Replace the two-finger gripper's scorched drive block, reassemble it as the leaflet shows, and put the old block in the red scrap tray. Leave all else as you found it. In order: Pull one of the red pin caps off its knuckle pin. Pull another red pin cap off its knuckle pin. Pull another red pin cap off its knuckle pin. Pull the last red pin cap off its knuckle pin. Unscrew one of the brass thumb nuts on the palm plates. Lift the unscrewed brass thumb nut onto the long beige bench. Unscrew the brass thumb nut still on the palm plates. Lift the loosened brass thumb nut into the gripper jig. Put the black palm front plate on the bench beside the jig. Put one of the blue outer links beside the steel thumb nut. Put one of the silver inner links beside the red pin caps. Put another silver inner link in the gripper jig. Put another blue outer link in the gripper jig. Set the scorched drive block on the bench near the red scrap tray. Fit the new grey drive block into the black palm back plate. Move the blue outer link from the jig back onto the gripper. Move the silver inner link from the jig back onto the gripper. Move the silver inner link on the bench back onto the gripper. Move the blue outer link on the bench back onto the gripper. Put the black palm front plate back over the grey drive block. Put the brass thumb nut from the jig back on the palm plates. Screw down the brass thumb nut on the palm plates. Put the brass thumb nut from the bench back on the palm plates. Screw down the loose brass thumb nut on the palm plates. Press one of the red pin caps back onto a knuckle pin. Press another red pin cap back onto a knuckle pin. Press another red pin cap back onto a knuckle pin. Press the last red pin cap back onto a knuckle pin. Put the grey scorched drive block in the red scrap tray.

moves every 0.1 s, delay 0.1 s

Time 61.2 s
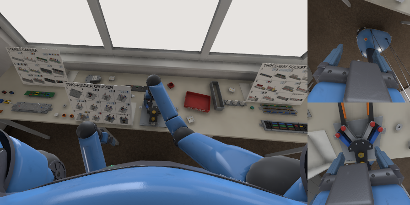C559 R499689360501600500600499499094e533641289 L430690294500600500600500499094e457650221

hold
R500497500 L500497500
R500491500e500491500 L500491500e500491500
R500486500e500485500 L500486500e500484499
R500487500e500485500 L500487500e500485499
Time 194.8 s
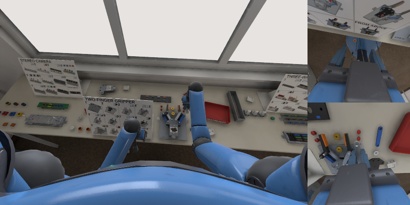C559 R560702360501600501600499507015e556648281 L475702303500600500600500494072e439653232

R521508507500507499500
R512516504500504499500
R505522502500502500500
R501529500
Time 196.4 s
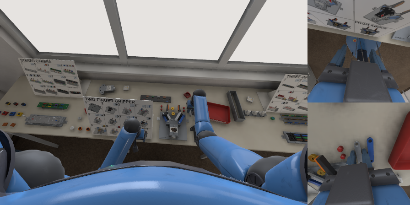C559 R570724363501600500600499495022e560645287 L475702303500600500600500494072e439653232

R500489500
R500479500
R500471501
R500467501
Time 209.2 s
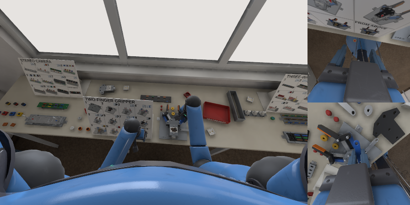C559 R550702335500600499566499425015e554654258 L475702303500600500600500494072e439653232

R506499465500537500500
R507501465500536500500
R507504471500529500500
R506507479499521500500
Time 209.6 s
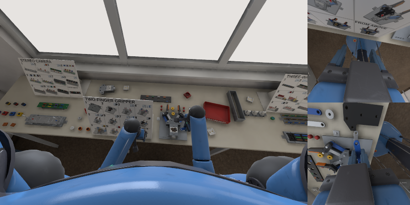C559 R553702320500600500516500401015e555655243 L475702304500600500600500494072e439653232

R503512487499515500500
R501517493500510500500
R500522498500505499500
R500526500
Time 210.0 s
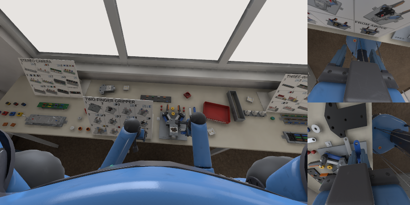C559 R554709315499600499496499400015e554654236 L475702303500600500600500494072e439653232

R500524501
R501519500
R501514500
R500510500501500501515
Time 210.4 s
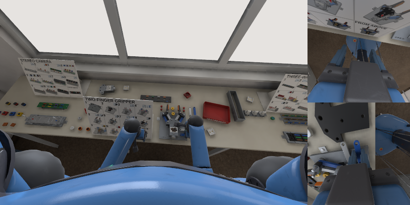C559 R554719315500600499495499400015e555654236 L475702303500600500600500494072e439653232

R499505500501500501507
R500501499500500500500
hold
hold
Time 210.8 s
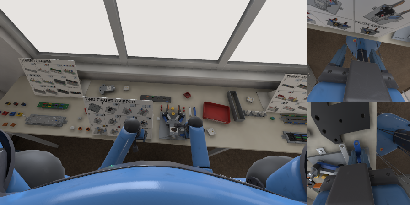C559 R554720315499600499495499400019e554654236 L475702304500600500600500494072e439653232

hold
hold
hold
R500491500
R500482501
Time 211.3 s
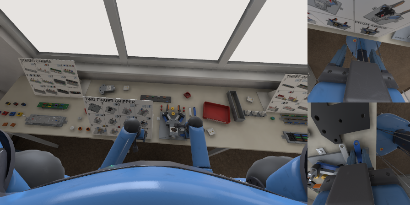C559 R554720315499600499495499400022e554654236 L475702303500600500600500494072e439653232

R500474502
R500470501500500500540
R500474501500497500540
R499481501500492500540
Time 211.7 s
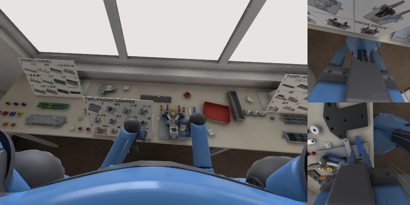C559 R554708316500600500496500400022e554654236 L475702303500600500600500494072e439653232

R495486503499485500540
R490489506499478500540
R485493508500469500537
R482496509500462500500
